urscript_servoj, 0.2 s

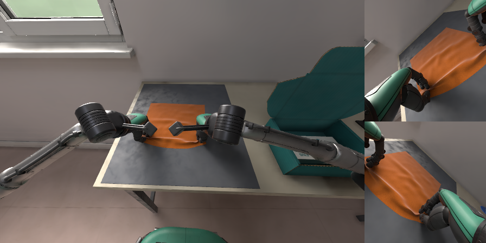R joints 73 40 -72 129 34 -91 72, 458 -42 14, 1 1 -100, 99 13 1, 0, tips 16 38 123, 24 49 125, 6 53 122, -10 43 56, -22 41 51. L joints 36 53 -33 138 33 -88 50, 453 164 12, 0 0 -100, -100 9 0, 7, tips 17 -40 119, 22 -58 122, 6 -67 122, -10 -40 63, -21 -39 57. Torso joints 159. Base. Head 3 34. Camera 190 5 395, 67 5 -74, 6 -100 -1
servoj([1.2661, 0.7059, -1.2513, 2.2594, 0.5886, -1.5858, 1.2494]) # right
rq_move(255) # right
set_thumb([0.016, 0.038, 0.123]) # right
set_index([0.024, 0.049, 0.125]) # right
set_middle([0.006, 0.053, 0.122]) # right
set_ring([-0.010, 0.043, 0.056]) # right
set_little([-0.022, 0.041, 0.051]) # right
servoj([0.6337, 0.9322, -0.5685, 2.4045, 0.5831, -1.5302, 0.8732]) # left
rq_move(235) # left
set_thumb([0.017, -0.040, 0.119]) # left
set_index([0.022, -0.058, 0.122]) # left
set_middle([0.006, -0.067, 0.122]) # left
set_ring([-0.010, -0.040, 0.063]) # left
set_little([-0.021, -0.039, 0.057]) # left
set_torso([0.159])
set_base([0.000, 0.000, 0.0000])
set_head([0.0583, 0.5939])

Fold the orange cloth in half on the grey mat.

servoj([1.2611, 0.7073, -1.2568, 2.2548, 0.5857, -1.5817, 1.2495]) # right
set_thumb([0.018, 0.061, 0.113]) # right
set_index([0.019, 0.034, 0.118]) # right
set_middle([0.006, 0.047, 0.119]) # right
set_little([-0.021, 0.041, 0.051]) # right
servoj([0.6305, 0.9323, -0.5712, 2.4018, 0.5788, -1.5258, 0.8722]) # left
rq_move(254) # left
set_thumb([0.018, -0.047, 0.116]) # left
set_index([0.021, -0.049, 0.120]) # left
set_middle([0.006, -0.059, 0.121]) # left
set_ring([-0.010, -0.040, 0.060]) # left
set_little([-0.021, -0.039, 0.055]) # left
set_head([0.0600, 0.5935])
